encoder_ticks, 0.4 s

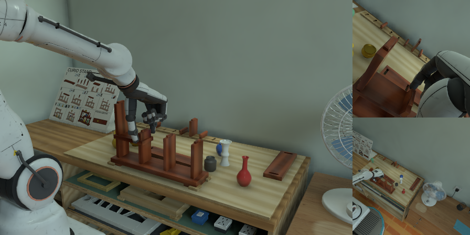R joints 2 -26 137 -8 33 -10, 488 8 138, 6 -1 -100, 100 -1 6, 43, tips 22 22 177, 21 111 178, 9 62 104, -14 57 91, -30 55 83. Torso joints 405. Base. Camera -297 -606 475, 82 51 -28, 53 -85 0
2070,1757,3602,1961,2424,1929,43,22,22,177,21,111,178,9,62,104,-14,57,91,-30,55,83,405,0,0,2048

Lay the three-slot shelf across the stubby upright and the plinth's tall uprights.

2071,1752,3593,1958,2440,1924,43,22,21,177,21,110,178,9,62,105,-14,57,94,-30,55,85,405,0,0,2048
